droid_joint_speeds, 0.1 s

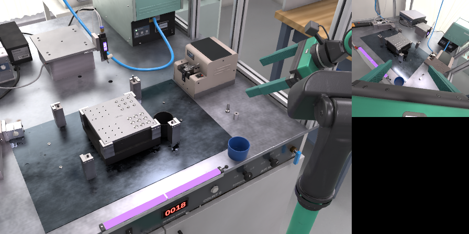R joints -75 -11 -45 127 -28 18 144, 614 322 296, 21 76 -61, 98 -18 12, 128. Camera -258 352 878, 74 17 -66, 23 -97 1

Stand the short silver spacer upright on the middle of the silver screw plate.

[0.45, 0.43, 0.38, 0.03, 0.03, -0.46, 0.20, 0.00]
